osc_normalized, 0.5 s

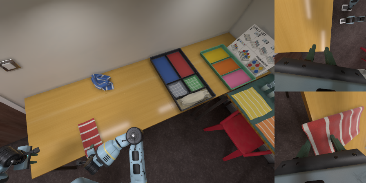R 455 -81 821, 52 -1 -86, 86 -1 52, 66. L 523 214 1001, 0 0 -100, -97 26 0, 30. Base. Camera 257 -286 1943, 41 -22 -89, -41 -91 4

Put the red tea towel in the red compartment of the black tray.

[0.007, -0.006, 0.084, 0.000, -0.060, 0.012, 0.13, 0.000, 0.000, 0.000, 0.000, 0.000, 0.000, 0.46, 0.000, 0.000, 0.000]
